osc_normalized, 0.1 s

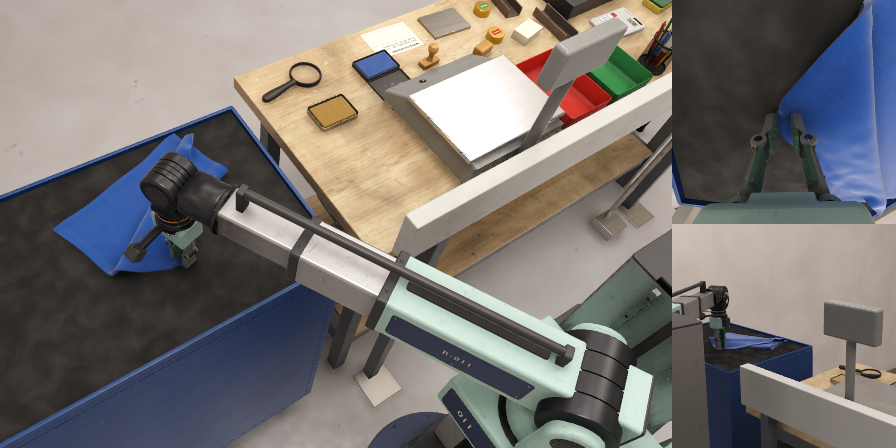R 405 -591 98, 0 0 -100, 35 -94 0, 18. Base. Camera 580 -17 1117, -38 -40 -83, -83 54 12

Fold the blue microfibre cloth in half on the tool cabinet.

[0.000, -0.006, 0.003, 0.000, 0.000, 0.000, 0.65, 0.000, 0.000, 0.000]
